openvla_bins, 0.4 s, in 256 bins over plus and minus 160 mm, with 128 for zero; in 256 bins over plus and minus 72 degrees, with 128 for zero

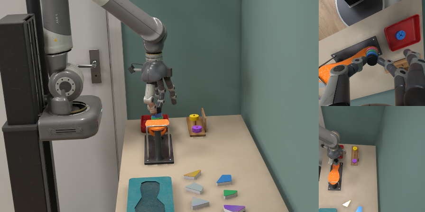R -11 4 1938, 4 95 32, 41 -31 86, 27, tips 0 -25 176, 30 95 176, 0 25 178, -30 95 176. Camera 755, -4 -95 -32

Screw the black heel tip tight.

127 127 128 129 150 136 20 128 128 128 128 128 128 128 128 128 128 128 128
